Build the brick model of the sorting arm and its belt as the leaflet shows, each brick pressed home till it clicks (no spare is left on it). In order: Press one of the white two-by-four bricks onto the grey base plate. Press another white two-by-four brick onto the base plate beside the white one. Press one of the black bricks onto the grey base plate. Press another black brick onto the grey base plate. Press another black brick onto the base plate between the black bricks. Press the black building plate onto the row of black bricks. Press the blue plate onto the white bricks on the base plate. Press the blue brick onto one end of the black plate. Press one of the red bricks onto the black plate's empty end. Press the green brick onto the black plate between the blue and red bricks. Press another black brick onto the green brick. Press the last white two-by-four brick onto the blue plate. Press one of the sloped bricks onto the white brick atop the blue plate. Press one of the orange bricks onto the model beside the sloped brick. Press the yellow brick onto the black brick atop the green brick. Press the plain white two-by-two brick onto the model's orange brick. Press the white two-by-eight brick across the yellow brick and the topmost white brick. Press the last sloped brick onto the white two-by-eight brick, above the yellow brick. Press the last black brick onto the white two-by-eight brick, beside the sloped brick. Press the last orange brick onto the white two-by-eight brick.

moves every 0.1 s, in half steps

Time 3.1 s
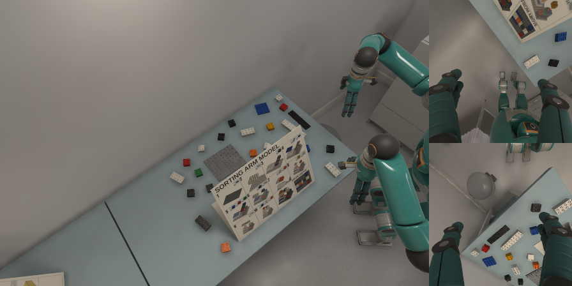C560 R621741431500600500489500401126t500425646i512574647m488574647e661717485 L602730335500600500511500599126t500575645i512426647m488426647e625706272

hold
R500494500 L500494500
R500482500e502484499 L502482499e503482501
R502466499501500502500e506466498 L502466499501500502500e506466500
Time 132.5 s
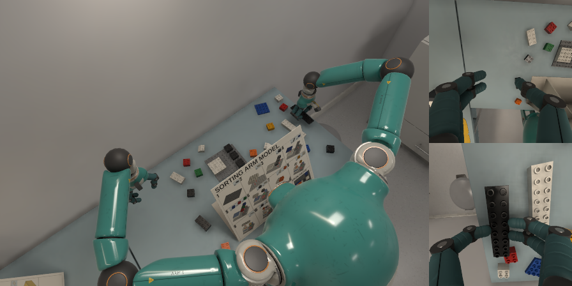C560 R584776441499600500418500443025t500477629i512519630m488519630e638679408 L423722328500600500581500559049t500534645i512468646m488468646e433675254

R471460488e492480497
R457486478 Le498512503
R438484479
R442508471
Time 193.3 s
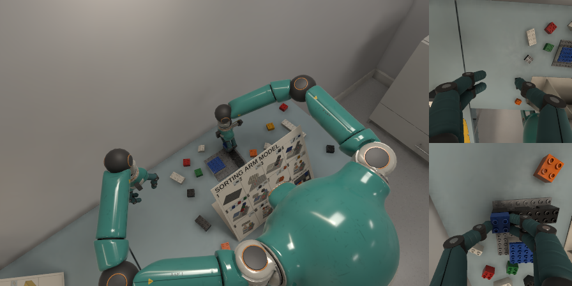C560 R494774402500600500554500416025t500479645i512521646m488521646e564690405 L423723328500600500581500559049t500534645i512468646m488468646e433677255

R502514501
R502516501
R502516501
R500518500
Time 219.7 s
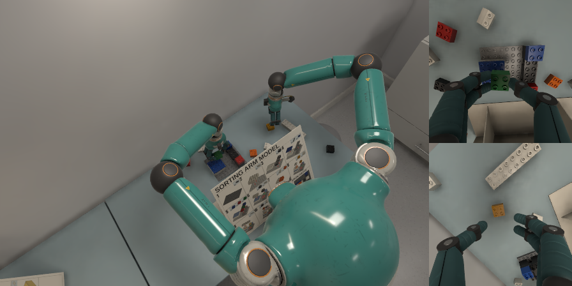C560 R547763429500600500512500401045t500468646i512531647m488531646e615677414 L486764385500600500588500548025t500521645i512479646m488479646e456679322

L570502533500488500500e549500542
L557510528501490498500
L546518522503492500500
L528530513
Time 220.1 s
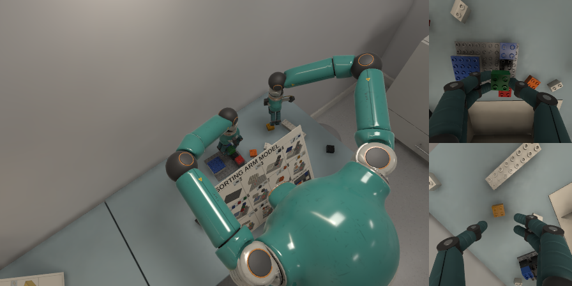C560 R547763429500600500512500401045t500468646i512531647m488531646e615677414 L499766391500600500584500554025t500521645i512479646m488479646e465681330

R500500500 L511534506
L502530501500500500500
L500518500
L500508500
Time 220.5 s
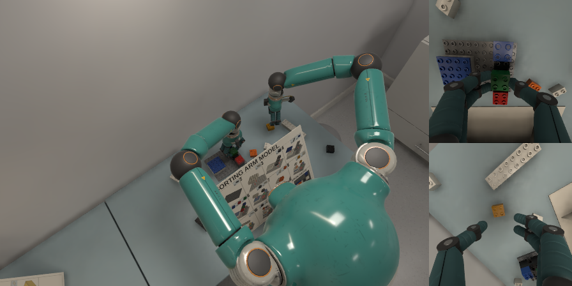C560 R547763429500600500512500401045t500468646i512531647m488531646e615677414 L500772392500600500584500555025t500521645i512479646m488479646e466684332

L500506500
hold
hold
hold
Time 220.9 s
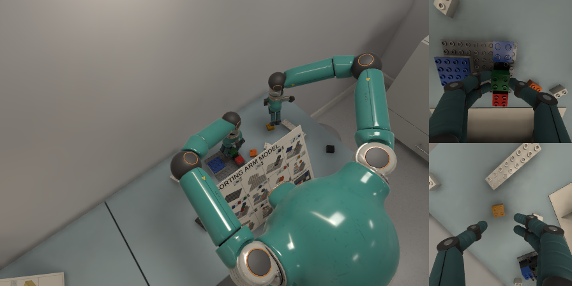C560 R547763429500600500512500401045t500468646i512531647m488531646e615677414 L500773392500600500584500555025t500521645i512479646m488479646e466685332

L500504503
L500510503500498500500
L502510501
L502506501
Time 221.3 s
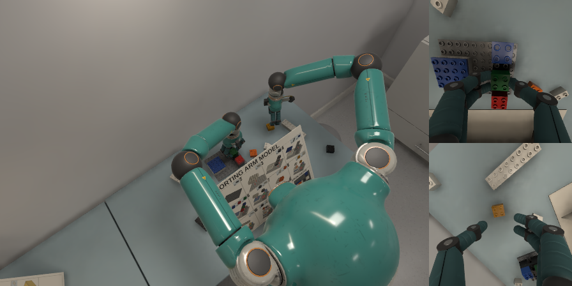C560 R547763429500600500512500401045t500468646i512531647m488531646e615677414 L501774392500600500583500555025t500521645i512479646m488479646e467686332

L502504501
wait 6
L500504500
L500506500
hold
L500508500
hold
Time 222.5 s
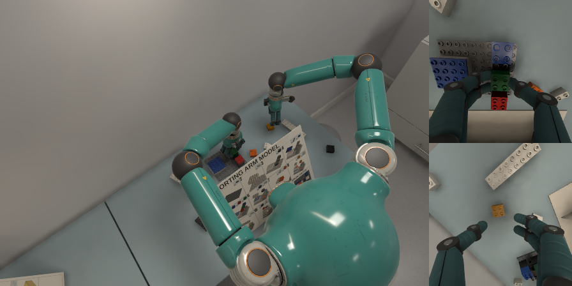C560 R547763429500600500512500401045t500468646i512531647m488531646e615677414 L501774392500600500583500555025t500521645i512478646m488478646e467686332

L502508501
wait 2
L500510500
L500514500
L500516500
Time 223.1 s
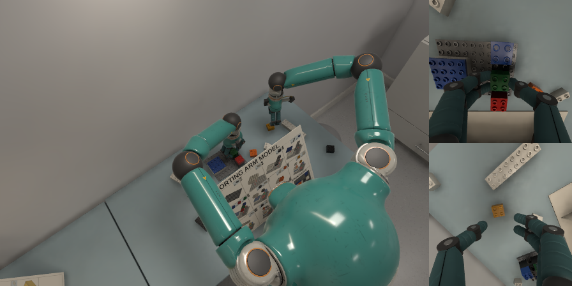C560 R547764429500600500512500401045t500468646i512531647m488531646e615677414 L501775392500600500583500555025t500520644i512478646m488478646e467687333

L500516500
L500520500t500475489i500522492m500522492
L500522500
L498524499
L498526499
hold
L497526500
hold
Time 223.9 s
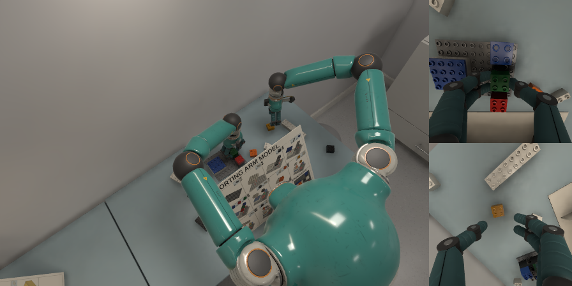C560 R547764429500600500512500401045t500468646i512531647m488531646e614678414 L501776392500600501583500555025t500520644i512478646m488478646e467687333

hold
L497518500
L498512499
L500508500
L500502500t500480492i500516495m500516495
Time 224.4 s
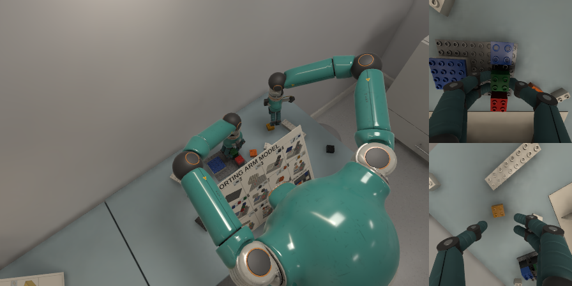C560 R547764429500600500512500401045t500468646i512531647m488531646e615678414 L501775392500600500583500555025t500521645i512478646m488478646e467687333

Lt500493498i500506499m500506499
Lt500501500i500499500m500499500
Lt500502500i500498500m500498500
Lt500503500i500497500m500497500
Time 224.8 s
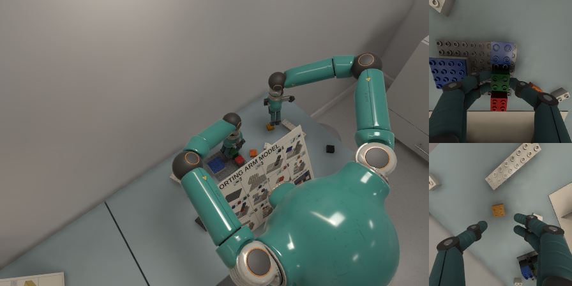C560 R547763429500600500512500401045t500468646i512531647m488531646e615677414 L501775392500600500583500555029t500523645i512476646m488476646e467687333

Lt500504500i500496500m500496500
Lt500508500i500493500m500493500
Li500495500m500495500
hold
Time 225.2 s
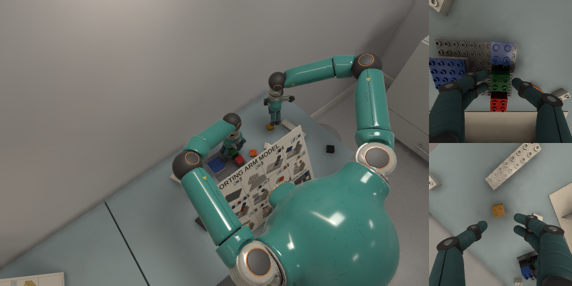C560 R547763429500600500512500401045t500468646i512531647m488531646e615677414 L501775392500600500583500555042t500530645i512471646m488471646e467687333

hold
Li500499500m500499500
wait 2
L500488500
L498472496
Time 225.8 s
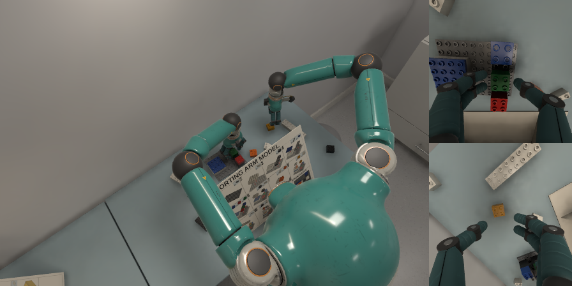C560 R547763429500600500512500401045t500468646i512531647m488531646e615677414 L501775392500600500583500555045t500531645i512469646m488469646e467686333

L490462490500502500500
L480464480498506499500
L461476466498512499500
L444492451500516500500e451478456
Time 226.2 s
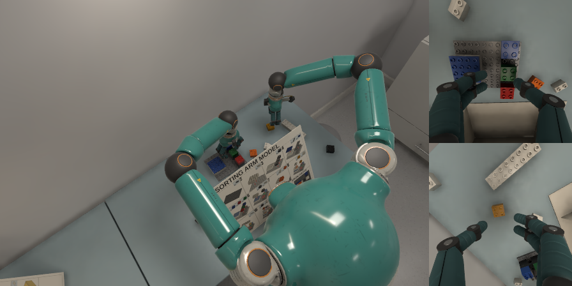C560 R547763429500600500512500401045t500468646i512531647m488531646e615677414 L496767388500600500586500551045t500531645i512469646m488469646e462681328

L437502441500520500500
L437504441500520500500
L436506442497520500500
L438504443497520500500
